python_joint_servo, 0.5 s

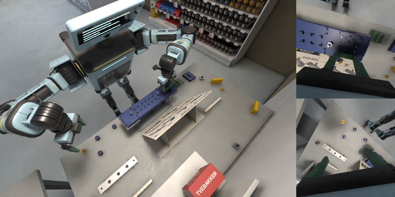R joints 138 68 -86 111 -73 109 -5, 426 -360 314, -1 0 -100, -78 62 1, 110. L joints 122 46 -86 121 -84 95 -104, 426 184 198, 1 1 -100, -1 100 1, 49. Torso joints 404. Base. Camera 798 -219 887, -47 31 -83, 64 77 -7
right.servo_j([2.409, 1.180, -1.498, 1.933, -1.274, 1.905, -0.092])
right.gripper.move(0.110)
left.servo_j([2.123, 0.801, -1.505, 2.104, -1.466, 1.654, -1.824])
left.gripper.move(0.049)
torso.move(0.404)
base.move(0.000, 0.000, 0.000)

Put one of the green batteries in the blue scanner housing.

left.servo_j([2.114, 0.803, -1.509, 2.095, -1.479, 1.647, -1.831])
left.gripper.move(0.039)
